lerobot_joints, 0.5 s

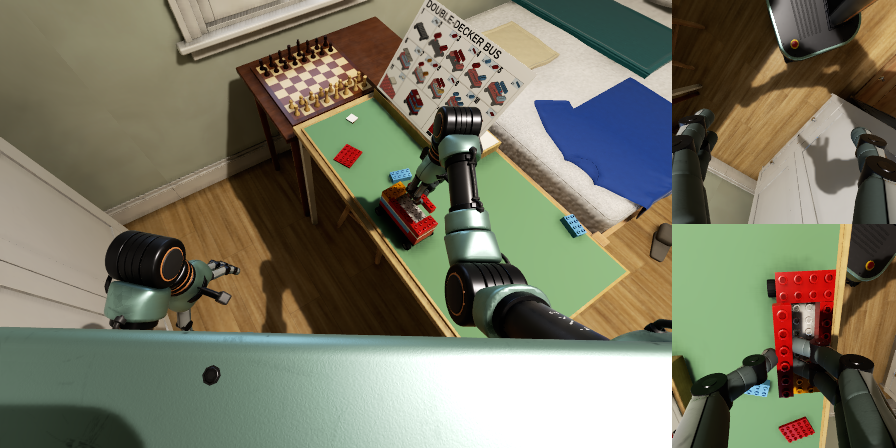R joints 26 -3 76 0 -103 -123, 552 -213 150, -2 3 -100, -56 83 4, 9, tips 0 -13 144, 12 13 146, -12 13 146. L joints -26 12 141 12 -114 -11, 259 256 197, 0 0 -100, -93 36 0, 126, tips 0 75 145, 12 -74 147, -12 -74 147. Torso joints 835. Base. Camera 120 -1 816, 46 1 -89, 2 -100 0
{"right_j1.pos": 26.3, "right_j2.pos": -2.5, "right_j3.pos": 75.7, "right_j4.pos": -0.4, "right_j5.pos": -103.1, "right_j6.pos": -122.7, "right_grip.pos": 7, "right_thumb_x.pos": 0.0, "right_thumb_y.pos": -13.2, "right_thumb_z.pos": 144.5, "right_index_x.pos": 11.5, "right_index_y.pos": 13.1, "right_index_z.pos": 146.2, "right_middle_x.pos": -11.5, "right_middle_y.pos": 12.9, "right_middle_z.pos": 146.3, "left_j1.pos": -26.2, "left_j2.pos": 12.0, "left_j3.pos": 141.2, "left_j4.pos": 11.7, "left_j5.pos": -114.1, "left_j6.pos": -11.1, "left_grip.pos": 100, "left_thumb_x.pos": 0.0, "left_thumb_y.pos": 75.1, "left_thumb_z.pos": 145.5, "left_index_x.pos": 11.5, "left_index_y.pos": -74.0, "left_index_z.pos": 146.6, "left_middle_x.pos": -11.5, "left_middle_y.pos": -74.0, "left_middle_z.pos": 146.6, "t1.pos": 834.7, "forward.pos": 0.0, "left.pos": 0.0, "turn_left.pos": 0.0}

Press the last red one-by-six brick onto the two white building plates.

{"right_j1.pos": 26.6, "right_j2.pos": -3.4, "right_j3.pos": 74.0, "right_j4.pos": -1.1, "right_j5.pos": -101.7, "right_j6.pos": -122.1, "right_grip.pos": 0, "right_thumb_x.pos": 0.0, "right_thumb_y.pos": 13.9, "right_thumb_z.pos": 129.4, "right_index_x.pos": 11.5, "right_index_y.pos": -9.8, "right_index_z.pos": 135.2, "right_middle_x.pos": -11.5, "right_middle_y.pos": -9.9, "right_middle_z.pos": 134.5, "left_j1.pos": -26.2, "left_j2.pos": 12.1, "left_j3.pos": 141.2, "left_j4.pos": 11.8, "left_j5.pos": -114.1, "left_j6.pos": -11.0, "left_grip.pos": 100, "left_thumb_x.pos": 0.0, "left_thumb_y.pos": 75.1, "left_thumb_z.pos": 145.5, "left_index_x.pos": 11.5, "left_index_y.pos": -74.1, "left_index_z.pos": 146.5, "left_middle_x.pos": -11.5, "left_middle_y.pos": -74.1, "left_middle_z.pos": 146.5, "t1.pos": 834.7, "forward.pos": 0.1, "left.pos": -0.1, "turn_left.pos": 0.0}
